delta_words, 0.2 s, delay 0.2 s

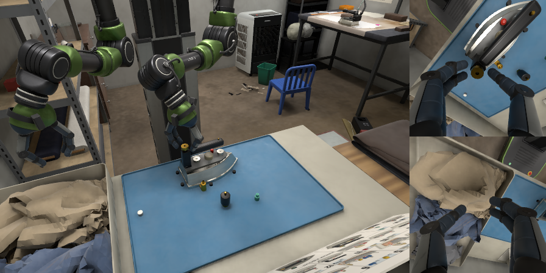R -402 396 481, 0 100 0, 68 0 73, 41, tips 0 -30 145, 12 29 147, -12 29 146. L -81 473 606, -1 100 6, 87 4 -48, 35, tips 0 27 145, 12 -25 146, -12 -26 146. Base. Camera 1419, -2 59 81, 100 4 0

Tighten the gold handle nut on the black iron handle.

R right 0 open 1t500500500i500500500m500500500 L left 9 down 1 away 3 tipnear 3t500500500i500500500m500500500 B500500500
